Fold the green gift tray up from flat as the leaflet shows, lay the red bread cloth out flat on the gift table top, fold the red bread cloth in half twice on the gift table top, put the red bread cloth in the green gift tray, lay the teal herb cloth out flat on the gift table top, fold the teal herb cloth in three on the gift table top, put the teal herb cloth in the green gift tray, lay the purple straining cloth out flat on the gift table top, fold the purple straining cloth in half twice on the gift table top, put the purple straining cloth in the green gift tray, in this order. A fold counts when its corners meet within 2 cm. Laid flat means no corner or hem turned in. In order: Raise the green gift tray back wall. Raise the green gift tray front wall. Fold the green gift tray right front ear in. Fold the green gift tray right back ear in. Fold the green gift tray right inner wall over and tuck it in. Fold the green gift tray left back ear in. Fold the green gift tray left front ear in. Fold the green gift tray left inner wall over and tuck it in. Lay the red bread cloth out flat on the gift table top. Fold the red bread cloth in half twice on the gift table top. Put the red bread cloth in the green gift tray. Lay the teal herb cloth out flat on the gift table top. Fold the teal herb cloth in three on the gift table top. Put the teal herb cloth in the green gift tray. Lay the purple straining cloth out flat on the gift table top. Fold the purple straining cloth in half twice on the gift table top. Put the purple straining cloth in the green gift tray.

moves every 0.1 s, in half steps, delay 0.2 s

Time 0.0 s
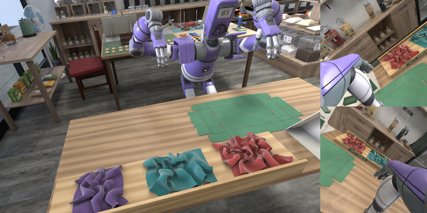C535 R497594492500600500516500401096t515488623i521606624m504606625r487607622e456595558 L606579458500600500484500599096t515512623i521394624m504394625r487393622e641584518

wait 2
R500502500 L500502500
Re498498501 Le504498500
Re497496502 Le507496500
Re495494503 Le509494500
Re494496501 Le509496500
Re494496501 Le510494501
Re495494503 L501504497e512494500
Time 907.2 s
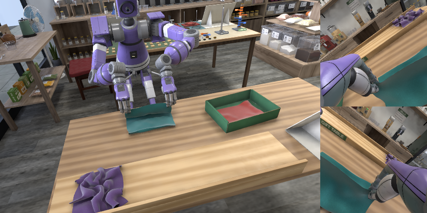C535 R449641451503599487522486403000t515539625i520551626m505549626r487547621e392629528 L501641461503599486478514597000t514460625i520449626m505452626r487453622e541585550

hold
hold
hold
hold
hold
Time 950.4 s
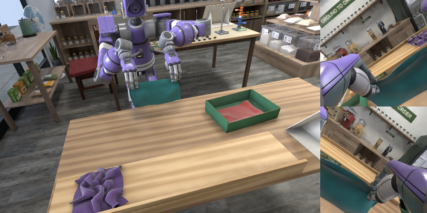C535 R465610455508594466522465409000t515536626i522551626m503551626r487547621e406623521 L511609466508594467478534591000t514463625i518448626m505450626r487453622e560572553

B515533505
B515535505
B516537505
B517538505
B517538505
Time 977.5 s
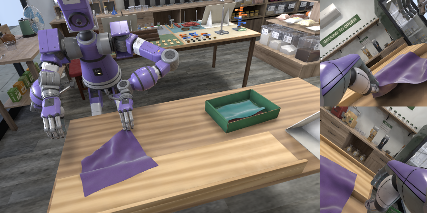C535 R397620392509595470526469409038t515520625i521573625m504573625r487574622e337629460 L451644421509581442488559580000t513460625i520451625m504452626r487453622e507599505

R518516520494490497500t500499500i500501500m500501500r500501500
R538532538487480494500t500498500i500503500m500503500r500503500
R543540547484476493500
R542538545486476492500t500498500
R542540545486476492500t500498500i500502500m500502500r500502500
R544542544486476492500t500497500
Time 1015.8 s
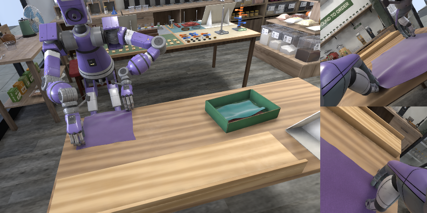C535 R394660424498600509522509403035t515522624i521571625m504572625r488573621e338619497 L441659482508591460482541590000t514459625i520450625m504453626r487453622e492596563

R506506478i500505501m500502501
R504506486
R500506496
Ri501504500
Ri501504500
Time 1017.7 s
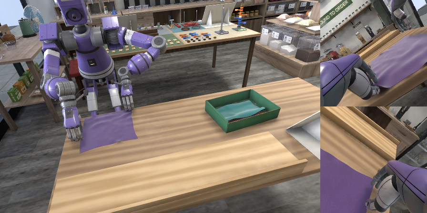C535 R394649424499600507522507403037t515521624i521573625m504573625r487574621e338616495 L441659483508592462482539590008t515464624i521441624m504441625r487441622e492596563

R485484559497500499500i500501500r500501500e460530514 L495474507516498504500t500503500i500497500m500497500r500497500e503474494
R484490564497500499500e454524512 L493470508519498505500t500508500i500493500m500492500r500492500
R485488566497500499500t500499500e452514509 L494472506518498503500t500510500i500491500m500491500r500491500
R485490566497500499500e459514509 L497476499515498503500
R485492566497500499500 L496478493515500503500t500505500
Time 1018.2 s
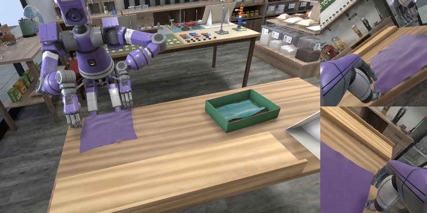C535 R391643437500600502522502403039t515520624i521574625m504574625r487574621e328623498 L440654486506596472479528594023t515472624i521434625m504434625r487433622e492591562

R485496571 L497476490515500503500
R484502573498500501500 L497476490514500504500
R483506572 L498478492514500504500
R483508572497500499500 L498476492514500504500
R485508575 L497476490514500504500
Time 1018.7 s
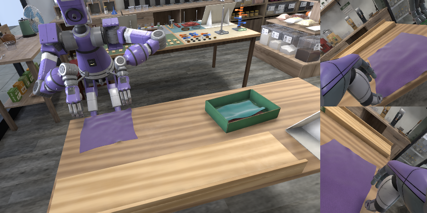C535 R387641455501600499522499402040t515519624i521574625m504574625r487575621e319629503 L439648485503599486478514596040t515481624i521426626m504426625r487425622e492586559

R487506563 L496480493511500503500
R494502533
hold
hold
R500500500500498500500
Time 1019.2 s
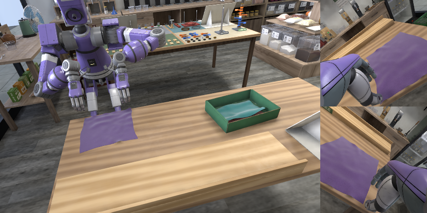C535 R384643471501600497522497403040t515519624i521574625m504574625r487575621e314635509 L438643484500600496478504597040t515481624i521426626m504426625r487425622e491583556

L500500500
R500500500500500500500
hold
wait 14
R502518503498500501500 L500518504497500499500
R506536506497500499500e487510514 L503536510494500497500
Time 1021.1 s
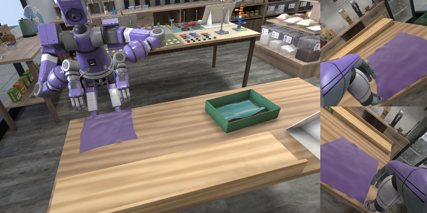C535 R384643471501600497523497403040t515519624i521574625m504574625r487575621e314635508 L438643484500600496478504597040t515481624i521426626m504426625r487425622e491583556

R507544508497500499500e487514517 L505546513492500498500
R507542508497500499500e489514518 L505544513490500499500
R507542508497500499500 L505544513490500499500
R508540507496500498500 L504542511492500498500
R505534504497500499500 L501536506495500499500
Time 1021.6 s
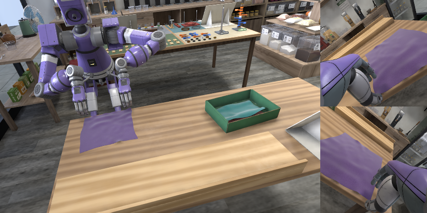C535 R385651473501600496523495403040t515519624i521574625m504574625r487575621e312637512 L439652486502600491478510597040t515481624i521426626m504426625r487425622e492587559

R501528502 L501528502
R500524500 L500524500
R498522501497500499500 L500522500497500499500e497504495
R497518506486500496500 L499518505489500497500
R496514514474500494500 L498512513479500496500
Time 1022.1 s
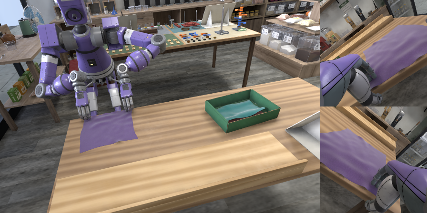C535 R386660474501600494523494403040t515519624i521574625m504574625r487575621e311640516 L440660487503599486478514597040t515481624i521426626m504426625r487425622e492592560

R495514519468500493500 L497514515474500494500
R495514519468500493500 L497514515474500494500
R496516516468500493500e471514530 L497514515474500494500
R497516518468500493500e473512529 L497514515474500494500
R497514518470500492500m500497500e476510530 L499514514474500494500m501503500
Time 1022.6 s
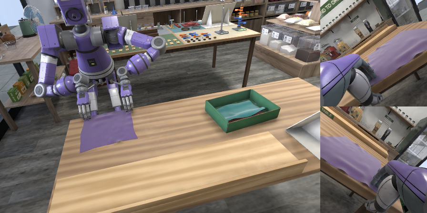C535 R386662476507596472522471407041t515519624i521574625m504576625r487575621e304643523 L439663489507594468479533592041t515481624i521425626m504424625r487425622e491597563

R497512515471500494500 L498512513474500494500i500501499m501504500
R496512514474500494500m500496499 L498512513474500494500m500505500
R496512514474500494500 L498512513474500494500i500502499e489528497
R496512514474500494500m500496499 L497512511474498494500i500501500m500505499
R498512513475500493500 L497512511475498493500
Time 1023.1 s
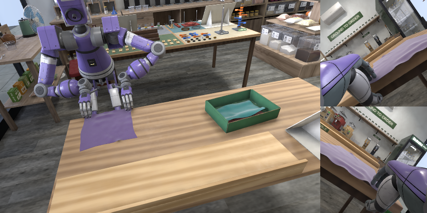C535 R385665479513582444519443420041t515519624i521575625m504575625r487575621e299646531 L439665491512581443482558579041t515481624i521426625m504424626r487425622e490605566

R500508507484500496500 L500508507485500497500i500500501m500505499
L501506502495500499500
Ri501498500
Lm500504499
hold
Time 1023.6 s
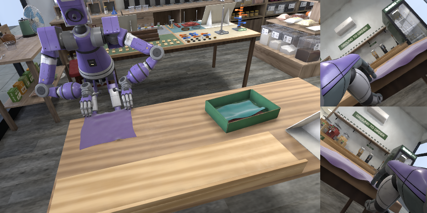C535 R385666481516572432516430430041t515519624i521575625m504575625r487575621e297648535 L438666493515571431484570569040t515481624i521426626m504426626r487425622e488610566

Rm500497500
R499500498i500498500 L502500499
R499492498 L501492497
R500486493m500497499 L502488492m500503499
R502490483i499500500m500499500 L504490484m500499500
R504498479i499501500m500502500 L505498481m500497500
R502506487e503494489 L503506489m500497501
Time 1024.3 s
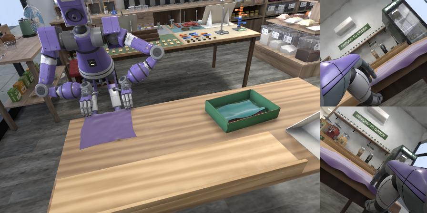C535 R385665481516572433517431430038t515519624i522573626m504572625r487575621e297647535 L439665492515572432484570570038t515481624i521426626m504429625r487425622e488610566

R500510496i500501500m500502500 L501510497
R500510500 L500510500
R499510503 L499510503
R498506508 L498506508
R498504513 L498504513
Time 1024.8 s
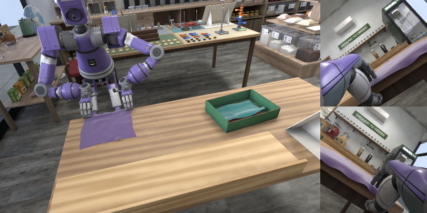C535 R385666477515572433516431430040t515519624i521574626m504574625r487575621e298647533 L439666489515572432484570570040t515481624i521426626m504426625r487425622e488610565

R497502515 L497504515
R498502513 L499504514i500502499m500502499
R498502508m500498500
R499502503i500498499
Li500502500m500503499
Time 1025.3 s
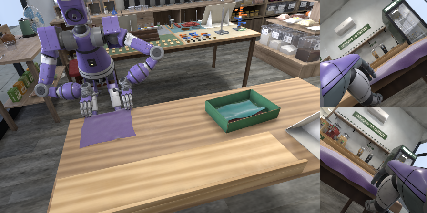C535 R385666480516572432516431430041t515519624i521576626m504576625r487575621e297647535 L439666492515571432484570569042t515481624i521424626m504424626r487425622e488610566

Ri500497499 Li500503500
Rm500497499
Lm500503500
Ri501498500
R501502497498500501500t500499501i501499501m500498500r500501500 L501502497500500500500t500501500i500502500m500502500r500499500
R501502490493500500500t500499500 L501500490495500499500
R504502484489500497500t500498500i500501500m501500500r500502500 L503500485489500497500t500502500i499500500m501500500r500498500
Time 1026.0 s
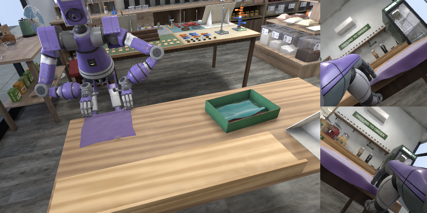C535 R385666481516572432516431430040t515519624i521574625m504575625r487575621e297647535 L439666492515571432484570569041t515481624i521425625m504425625r487425622e488610566

R504502479486500496500i500501500m500501500 L505498481486500496500i500499500m500499500
R504498484489500497500t501503500i499497500m500499500r500495500 L505496485489500497500t500498500i500501500m500501500r500504500e496502489
R502492492t501509499i499494500m500498500r500492500 L502494492t500492500i500504500r500508500
R501490497t500505500i500496500m500496500r500497500 L501494497t500496500i500504500m500504500r500504500
R500490500m500499500r500495500 L500494500t500498500i500501500m500501500r500505500
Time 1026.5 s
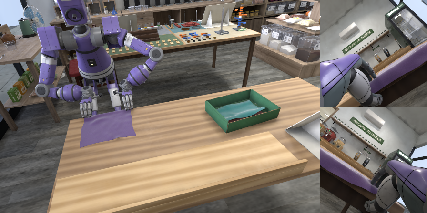C535 R385666477517565426515424437042t515518624i521574626m504574625r487575621e298647534 L440665489517565426486576563041t515482624i521426625m504426625r487424622e486612564

R499492503t500506499i500496499m500497500r500496500 L499492503t501493498i500504499m500503499r500504500
R498490504t500503500i500497500m500496500r500497500 L499492503t501486497i500508498m500504499
R498490504t500503500i500495500r500496500 L500492504t501484496i500509498m500505499
R500492504t500502500m500495500 L499492505t499504502i500498501m500499501r500502500
R500494504t500503500i500495500m500495500r500495500 L499492505t499504503i500499502m500503501r500505500
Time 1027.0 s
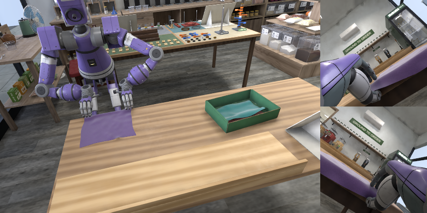C535 R385663477517565426515424437027t515527624i521567625m504570625r487567621e298647534 L440663489517565426486576563025t516471623i521433624m504430624r487433622e487611564

R499494503i500495500r500496500 L499494503i500500502r500505500
R498494501t500507500i500495500m500495500r500495500 L501496502498500501500t500497500i500508500m500509500r500505500
R498496501t500503500i500495500m500495500r500496500 L500496500t500495500i500506500m500505500r500505500
R499496503t500503500i500495500m500495500r500495500 L499496503t500495500i500506500m500505500r500505500
R501496502t500503500i500495500m500495500r500495500 L499496503t500496500i500505500m500505500r500505500
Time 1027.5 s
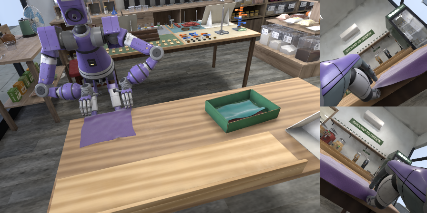C535 R385661478517565426515424437017t515530624i521561625m504563625r487561622e297647534 L439661490517564425486577563018t515470624i521437626m504436625r487439622e487610565

R501496502i500495500m500495500r500495500 L499496503t500496500i500506500r500506500
R500498500t500503500i500494500m500495500r500495500 Lt500495500i500506500m500505500r500506500
Rt500503501m500495500r500496500 Li500506500m500505500r500506500
Rt500503501m500496500 Lt500495500i500506499m500505500r500506500
Rt500504500 Lt500495500i500506498m500505500
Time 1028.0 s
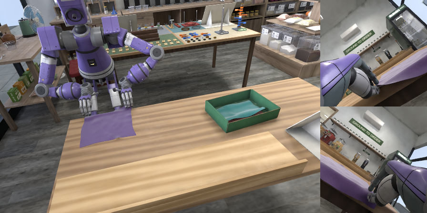C535 R385660478517565426515424437004t515535624i521554626m504555625r487554622e297647535 L439660490517564425485577562003t515463624i521446626m504443625r487447622e488610566

Rt499506500 Lt500493499m500506499
Rt500506498i500497499m500499499 Lt500497499m500507499
Rt501511496i499494497m500497498 Lt500492497m500503498
R500494496503500501500t502516493i499488495m500495498r500496500 L500496496504500500500t501484495i499508497m500504497
R501486490508500502500t502517493i498488495m500495498e503494485 L502488492510500501500t502478492i499511496m501505496
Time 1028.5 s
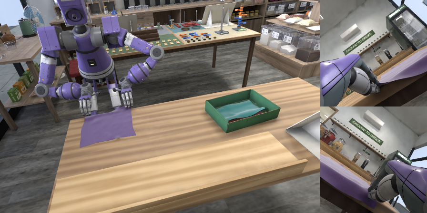C535 R385660478517565426515424437000t515540625i521551626m504551625r487551622e297647535 L439660490517564425485577562000t515463626i521448626m504448627r487453622e488610566

R502482487513500502500e504492479 L504482486513500502500t502477492i499512496
R503482489515500503500t502515494 L504480486514500504500
R504476486515500503500i500490495r500503500 L504476484514500504500
R505470481514500504500 L505470481515500503500m500507497
R506468478514500504500i500490496r500503500 L504466479516500504500
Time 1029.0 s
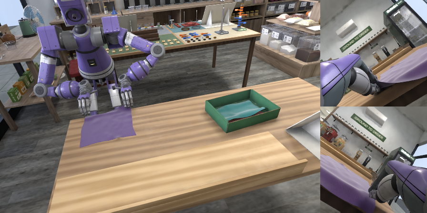C535 R385658476516570430516428432000t514543623i520551625m504549624r487547622e298646531 L440658488516569430485572568000t516461625i523448626m504448626r487453622e489606566

R505464476516500504500 L504466479516500504500
R504474484513500502500 L503474485511500503500t501478492i497513495e506474494
R502488492
hold
Lm500506497
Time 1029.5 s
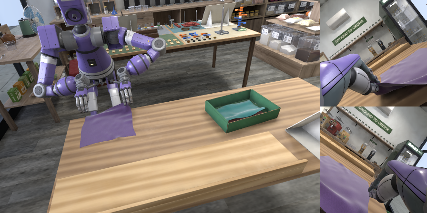C535 R387650471514580441518440422000t514543623i520551626m504549624r487551622e302644525 L441650483513580441482561577000t515459625i523449626m504449625r487453622e492599565

hold
hold
hold
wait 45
R498510520497500499500
R496520537495500499500t502510496i500493497m500499499r500501500e490510522
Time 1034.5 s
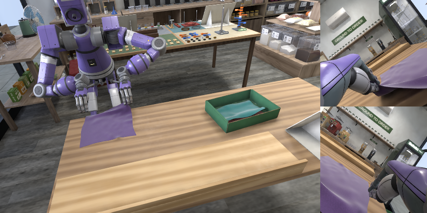C535 R387649471514580442518440422000t514543623i520551626m504549624r487551622e302644525 L441650483513580441482561578000t514459625i522449626m503450625r487453622e492599565

R496526546493500500500t501498499i500503499m500507500r500507500e488512528
R495524544493500500500t501496501i500503500m500505501r500504500e489512529
R497524543492500498500t501490501i500509500m500510501r500509500e490510531 L502500499
R495526540492500498500t501494501i500504500m500504501r500503500
R499528522490500499500t500491500i500508500m500508500r500508500
